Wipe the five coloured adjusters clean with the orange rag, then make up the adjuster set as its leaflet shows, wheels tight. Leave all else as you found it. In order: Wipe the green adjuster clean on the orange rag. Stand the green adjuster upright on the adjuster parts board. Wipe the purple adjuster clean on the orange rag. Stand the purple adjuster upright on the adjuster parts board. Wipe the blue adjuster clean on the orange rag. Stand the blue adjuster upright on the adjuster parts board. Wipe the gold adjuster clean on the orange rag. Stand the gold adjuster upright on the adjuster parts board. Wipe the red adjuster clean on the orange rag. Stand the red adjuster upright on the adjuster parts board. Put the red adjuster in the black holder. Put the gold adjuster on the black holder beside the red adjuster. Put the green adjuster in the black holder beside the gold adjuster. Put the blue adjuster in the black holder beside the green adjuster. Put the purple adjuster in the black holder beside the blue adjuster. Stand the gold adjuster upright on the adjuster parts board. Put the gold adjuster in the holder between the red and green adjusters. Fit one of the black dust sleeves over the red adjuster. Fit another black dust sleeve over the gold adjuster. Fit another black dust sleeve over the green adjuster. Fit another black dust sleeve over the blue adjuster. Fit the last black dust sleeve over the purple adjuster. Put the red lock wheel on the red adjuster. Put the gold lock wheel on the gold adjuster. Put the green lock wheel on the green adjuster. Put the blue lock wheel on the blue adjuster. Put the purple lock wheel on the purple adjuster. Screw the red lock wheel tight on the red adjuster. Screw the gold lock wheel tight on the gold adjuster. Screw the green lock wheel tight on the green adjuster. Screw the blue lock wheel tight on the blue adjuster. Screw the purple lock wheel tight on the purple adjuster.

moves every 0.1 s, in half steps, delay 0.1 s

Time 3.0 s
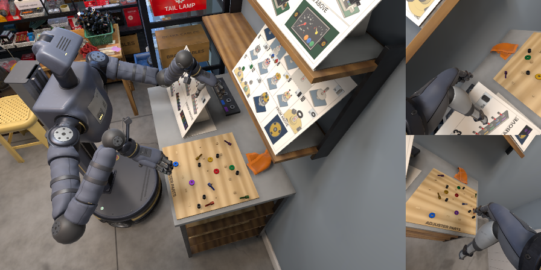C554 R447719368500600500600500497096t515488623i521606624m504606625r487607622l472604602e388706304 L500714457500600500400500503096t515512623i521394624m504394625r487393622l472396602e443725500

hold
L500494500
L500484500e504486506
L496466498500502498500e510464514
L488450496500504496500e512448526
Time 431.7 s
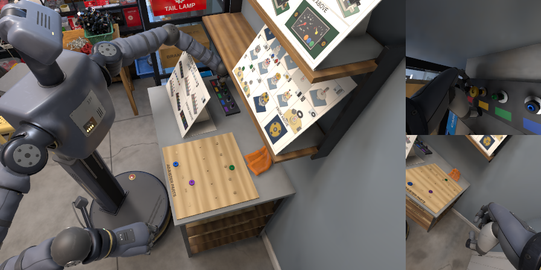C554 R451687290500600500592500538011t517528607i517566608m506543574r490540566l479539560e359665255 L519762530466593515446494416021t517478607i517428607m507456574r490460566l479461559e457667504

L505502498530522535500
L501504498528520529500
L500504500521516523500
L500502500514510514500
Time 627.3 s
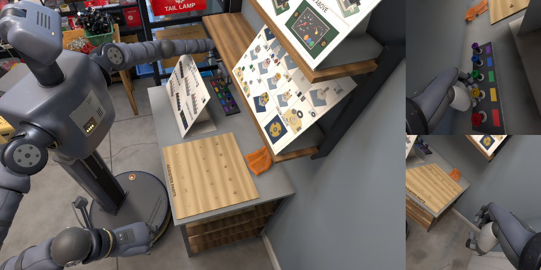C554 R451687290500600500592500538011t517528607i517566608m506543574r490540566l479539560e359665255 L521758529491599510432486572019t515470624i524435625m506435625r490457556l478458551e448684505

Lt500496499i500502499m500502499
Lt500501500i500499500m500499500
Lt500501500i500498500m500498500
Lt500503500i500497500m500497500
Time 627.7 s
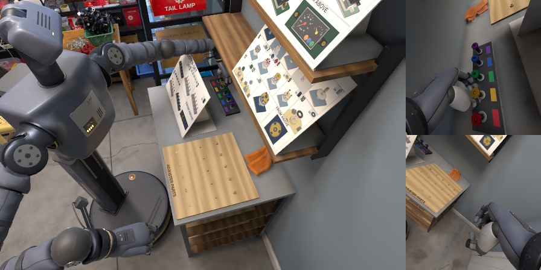C554 R451687290500600500592500538011t517528607i517566608m506543574r490540566l479539560e359665255 L521758529491599510432486572022t515471624i524434625m506434625r490457556l478458551e448684505

Li500497500
Li500498500m500498500
Lt500502500r500502504l501502502
Lt500502500l501503503
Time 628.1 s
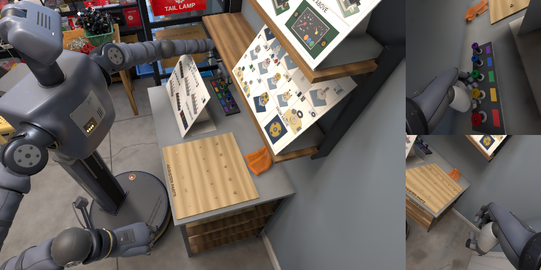C554 R451687290500600501592500538011t517528607i517566608m506543574r490540566l479539560e359665255 L521758529491599510432486572027t515473624i524431625m506431625r490457556l478459552e448684505

Lr500502507l500502505
Lr500500504l500501504
Lt500501500r500500503
Lr500500502l501500502
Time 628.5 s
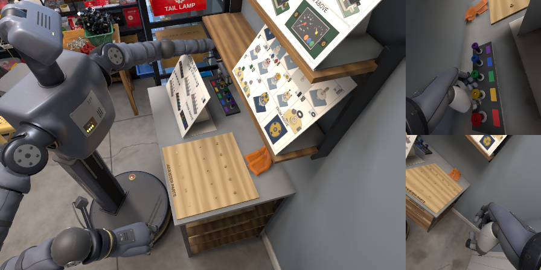C554 R451687290500600501592500539011t517528607i517566608m506543574r490540566l479539560e359665255 L521758529491599510432486572029t515475624i524431625m506431625r490459563l478461557e448684505

Lr500500502
Lr500500502l501500502
Lr500500502l500500502
Lm500499500e502488505
Lr500501501
Le502484505
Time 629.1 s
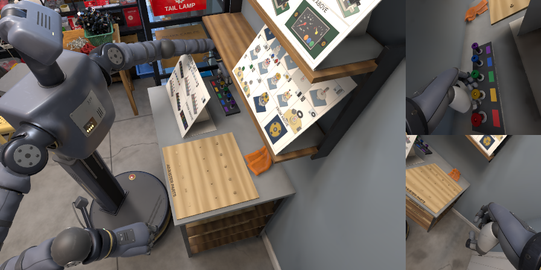C554 R451687290500600500592500539011t517528607i517566608m506543574r490540566l479539560e359665255 L521758529491599510432486572029t515475624i524431625m506431625r490459566l479461560e448682506

hold
Le502486505
hold
hold
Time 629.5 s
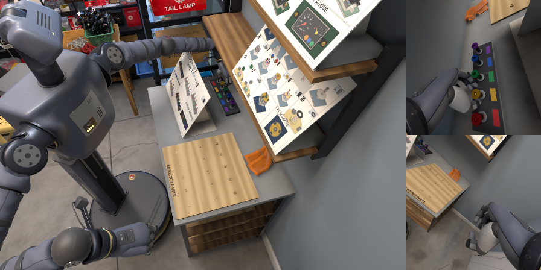C554 R451687290500600500592500538011t517528607i517566608m506543574r490540566l479539560e359665255 L521758529491599510432486572030t515475624i524431625m506430625r490460566l479461560e449680507

hold
hold
L500500500500494500500
L500500500500484500500
L500496504502456501500
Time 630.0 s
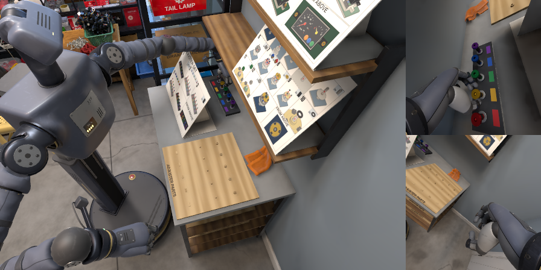C554 R451687290500600501592500538011t517528607i517566608m506543574r490540566l479539560e359665255 L521758529490599510429486569030t515475624i524431625m506430625r490460566l479461560e447679508

L500490504500428500500
L499486502498418499500
L500490500498424499500
L503494499500430500500
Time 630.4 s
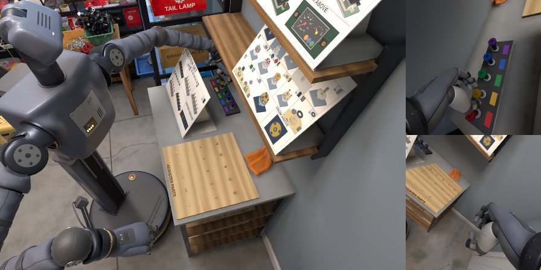C554 R451687290500600500592500539011t517528607i517566608m506543574r490540566l479539560e359665255 L521756529486599504405486528030t515476624i524431625m506430625r490460566l479461560e437670517

L503496499500434500500
L502498501501436498500
L499500502500436500500
L499498502498436499500
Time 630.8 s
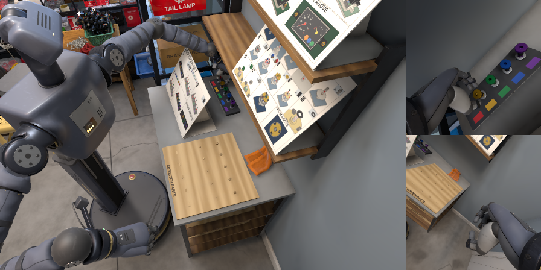C554 R451687290500600501592500538011t517528607i517566608m506543574r490540566l479539560e359665255 L521756529486599498403486481030t515476624i524431625m506430625r490460566l479461560e436665518

L499498502500430500500
L499500502500426500500
L501500503500416500500
L500500504500402500500
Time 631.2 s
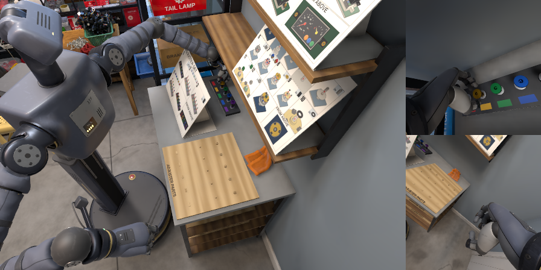C554 R451687290500600500592500538011t517528607i517566608m506543574r490540566l479539560e359665255 L521756529489599491425486435030t515476624i524431625m506430625r490460566l479461560e437666517

L497502501500392500500e538540473
L497506501500388500500
L496510499502386501500
L496514499499386502500
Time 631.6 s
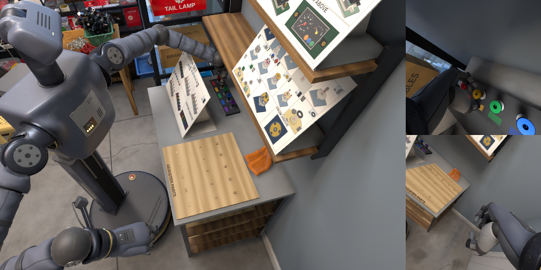C554 R451687290500600500592500538011t517528607i517566608m506543574r490540566l479539560e359665255 L521756530500599486493486401030t515476624i524431625m506430625r490460566l479461560e446676510

L497512497499408502500
L497508497499450502500
L497502497
hold
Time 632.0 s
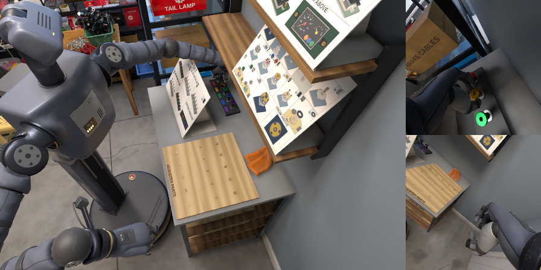C554 R451687290500600500592500538011t517528607i517566608m506543574r490540566l479539560e359665255 L521758530506599487544486411029t515476624i524431625m506430625r490460566l479461560e453681503

hold
hold
L500502500500504500500t500496500i499504500m500504500
L502502501500514500500
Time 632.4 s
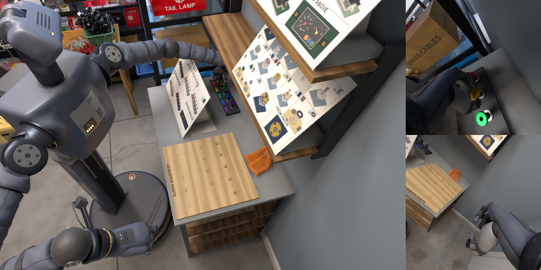C554 R451687290500600500592500538011t517528607i517566608m506543574r490540566l479539560e359665255 L521758530506599487544486411029t515475624i524431625m506431625r490460566l479461560e453681503

L501500503500550500500t500496500m500504500e474478531
L502498501500586500500t501495499m500502499
L500498500500604500500t502482495i499508498m500508497r500500498l500499498
L503500499500610500500t503471489i498513496m500513495r500500497l501500497
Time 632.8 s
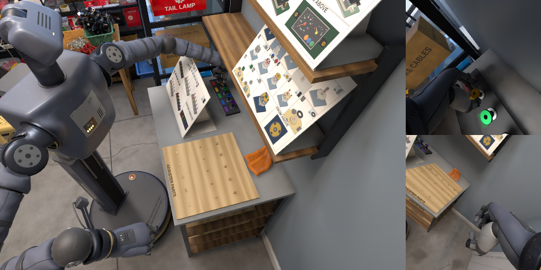C554 R451687290500600501592500539011t517528607i517566608m506543574r490540566l479539560e359665255 L521758530500599486502486401022t516471624i523435625m506434625r490460566l479461560e445675511

L503500499500610500500t502474490m500513495r500500497l501499497
L503498497498608499500t501477491i498513496r500500497l501499497
L501498496498598499500t501480493i499512496m499512495r500500497
L501500498498586499500t500483494i499510497m500510496r500500497l500500498
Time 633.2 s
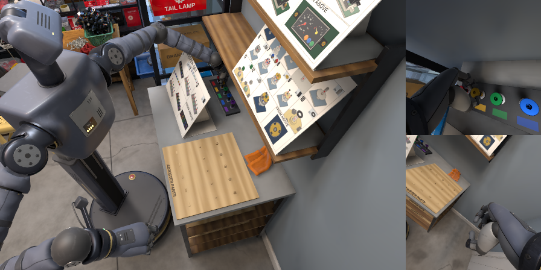C554 R451687290500600501592500539011t517528607i517566608m506543574r490540566l479539560e359665255 L521758529489599490431485429018t516468623i523435625m506435625r490460562l479460556e438667517

L501500498501576498500t500485495i499509497m500508497r500500497l500500498
L501498498501568498500t500487496i499508498l500500498
L501498498498562499500t500489497i499507498m500507498r500499497l500499498
L501498498498560499500t500489497m500506498l500499498
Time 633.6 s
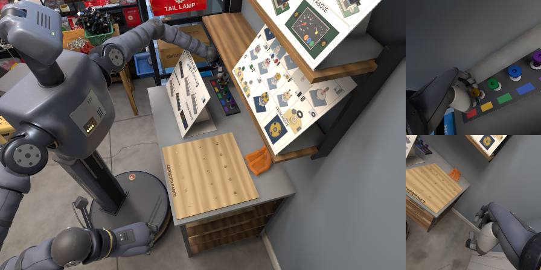C554 R451687290500600501592500538011t517528607i517566608m506543574r490540566l479539560e359665255 L521758529486599497404486475019t515469624i524436625m506435625r490460559l479460553e436666518

L501498498500562500500t500490497i499505498
L501500498500566500500i499505499m500505498r499499499l500499499
L499500497500570500500t500490497
L499498497500580500500r500499499
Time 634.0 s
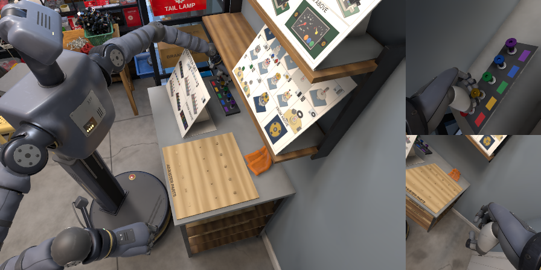C554 R451687290500600500592500538011t517528607i517566608m506543574r490540566l479539560e359665255 L521758529486599503403486520019t515470624i524436625m506435625r490459557l478458551e438672516

L498500499500586500500
L499500497501562498500
L499500497500526500500t501490497r500499499
hold
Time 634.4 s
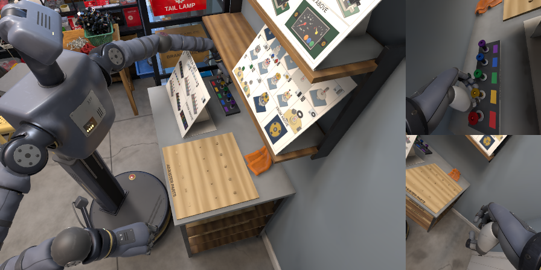C554 R451687290500600500592500538011t517528607i517566608m506543574r490540566l479539560e359665255 L521758529490599509424486563019t515470624i524436625m506435625r490458556l478458551e445679509

hold
hold
hold
L500500500500494500500t501492498i499504499m500504499
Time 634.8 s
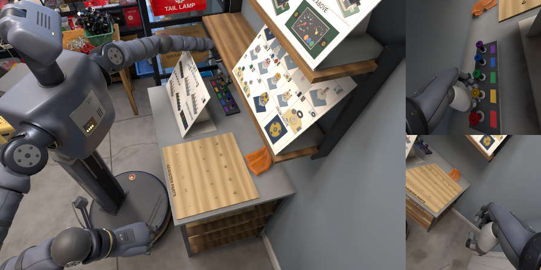C554 R451687290500600500592500538011t517528607i517566608m506543574r490540566l479539560e359665255 L521758529489599509424486564019t515470624i524436625m506435625r490457556l478458551e445679509

L499500502500484500500t500498500i500501500m500501500
L501494503500456500500t500501500i500499500m500499500
L501490503502428501500t500502500i500498500m500498500
L499488502501420498500t500503500i500497500m500497500
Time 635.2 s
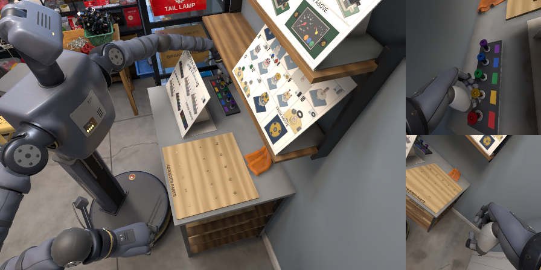C554 R451687290500600501592500539011t517528607i517566608m506543574r490540566l479539560e359665255 L522758529487599506412485545022t515471624i524435625m506434625r490457556l478458551e439674515

L500490500499426497500
L500492500498432499500i500498500r500501502l500501501
L502496501500434500500t500501500i500498500r500503503l500500503
L500500500500434500500t500502500r500502506l500502505
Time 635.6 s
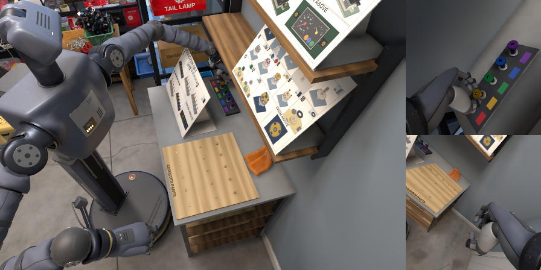C554 R451687290500600501592500539011t517528607i517566608m506543574r490540566l479539560e359665255 L521756529486599499401486494027t515474624i524432625m506431625r490458557l478459552e435666518

L500500500500434500500r500501504l500501503
L499498504500430500500m500499500l501502505
L499500504500424500500r500499504l501501503
L499500502500418500500r500500504l501501503
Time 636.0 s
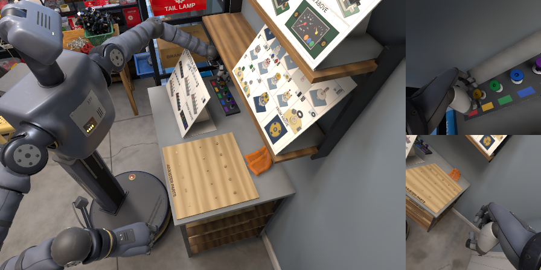C554 R451687290500600500592500538011t517528607i517566608m506543574r490540566l479539560e359665255 L521756529488599493416486447029t515475624i524431625m506431625r490460561l478461557e436666518

L501500503500406500500
L499502502500396500500r500500502l500500501e533538474
L497504501500392500500
L497508501500390500500
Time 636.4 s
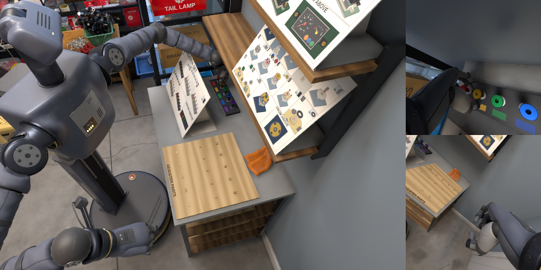C554 R451687290500600500592500538011t517528607i517566608m506543574r490540566l479539560e359665255 L521756530496599486470486406030t515475624i524431625m506430625r490460565l479461559e442673513

L496512499499390502500
L497514497499402502500
L497510497499440502500
L497504497
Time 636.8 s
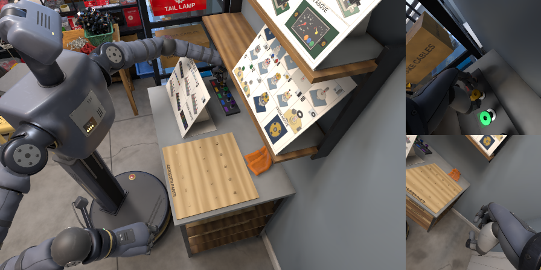C554 R451687290500600500592500538011t517528607i517566608m506543574r490540566l479539560e359665255 L521758530506599487540486410030t515475624i524431625m506431625r490460566l479461559e452682503

hold
L498500499500500500500
hold
hold
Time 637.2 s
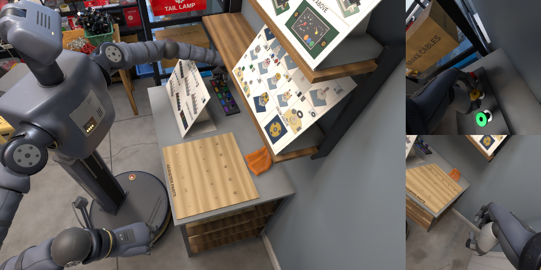C554 R451687290500600500592500538011t517528607i517566608m506543574r490540566l479539560e359665255 L521758530506599487544486411030t515475624i524431625m506431625r490460566l479461559e453682502

hold
hold
hold
L500500500500504500500t500496500i499505500m500505500
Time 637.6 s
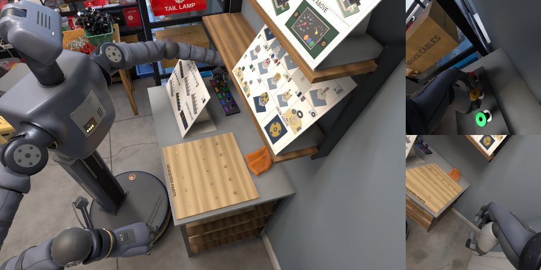C554 R451687290500600500592500538011t517528607i517566608m506543574r490540566l479539560e359665255 L521758530506599487544486411030t515475624i524431625m506431625r490460566l479461559e453682502

L500500500500514500500
L501500503500550500500m500505500
L501500503500586500500t500497499m500502499
L500500500500604500500t501485496i499507498m500506497r500500498l500500498e448452555
